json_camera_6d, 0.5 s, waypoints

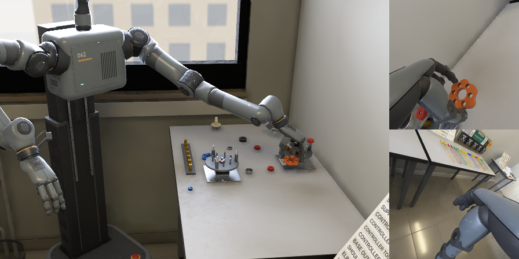R -440 211 1316, -1 92 40, 71 29 -64, 96, tips 17 -13 122, 29 106 123, 6 107 125, -18 107 121. L 385 107 1716, -2 92 40, -98 -10 18, 36, tips 16 -10 123, 27 -82 125, 6 -44 69, -13 -41 62. Base. Camera 883, 1 -92 -40
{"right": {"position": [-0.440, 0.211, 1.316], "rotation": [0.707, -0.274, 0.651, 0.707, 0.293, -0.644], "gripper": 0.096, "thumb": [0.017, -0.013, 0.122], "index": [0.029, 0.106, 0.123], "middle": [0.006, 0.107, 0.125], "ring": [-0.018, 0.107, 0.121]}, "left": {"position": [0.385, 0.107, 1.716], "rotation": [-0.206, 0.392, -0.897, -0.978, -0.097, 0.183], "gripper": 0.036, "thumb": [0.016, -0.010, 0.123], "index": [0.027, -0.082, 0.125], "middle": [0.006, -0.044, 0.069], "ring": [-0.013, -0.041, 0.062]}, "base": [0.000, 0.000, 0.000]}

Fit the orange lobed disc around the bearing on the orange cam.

{"right": {"position": [-0.440, 0.210, 1.316], "rotation": [0.707, -0.274, 0.652, 0.707, 0.292, -0.644], "gripper": 0.096, "thumb": [0.017, -0.013, 0.122], "index": [0.029, 0.106, 0.124], "middle": [0.006, 0.107, 0.125], "ring": [-0.018, 0.107, 0.121]}, "left": {"position": [0.195, 0.057, 1.727], "rotation": [-0.229, 0.387, -0.893, -0.973, -0.103, 0.205], "gripper": 0.021, "thumb": [0.017, -0.013, 0.123], "index": [0.027, -0.078, 0.125], "middle": [0.006, -0.044, 0.070], "ring": [-0.013, -0.041, 0.062]}, "base": [0.000, 0.000, 0.000]}
